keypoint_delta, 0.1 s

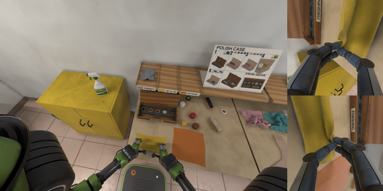R 134 940 213, -2 61 79, 12 -78 61, 0, tips 0 -6 146, 12 4 148, -12 5 147. L -35 940 251, 25 61 75, -6 78 -62, 0, tips 0 15 144, 12 3 145, -12 2 145. Base. Camera 1811, 0 80 60, 100 0 0

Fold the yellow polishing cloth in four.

R501503506499503498500496503t500511496i500491496m500491497 L501502507t500493498i500505498m500504498 B500500500
